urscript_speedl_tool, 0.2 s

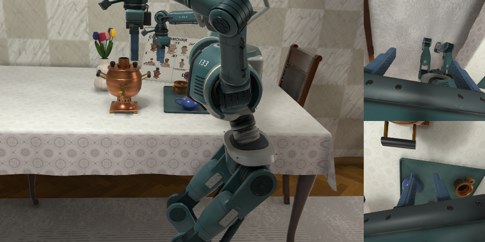R -88 440 1937, -1 100 0, -41 -1 91, 34. L -125 236 1122, 0 100 0, -10 0 100, 110. Base. Camera 1466, 2 37 93, 100 -5 0

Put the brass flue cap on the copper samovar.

speedl(in_tool([-0.174, -0.016, 0.072, 0.01, 0.00, -0.36]), a=5) # right
rq_move(176) # right
speedl(in_tool([0.000, 0.000, 0.000, 0.00, 0.00, 0.00]), a=5) # left
rq_move(0) # left
set_base([0.000, 0.000, 0.00])
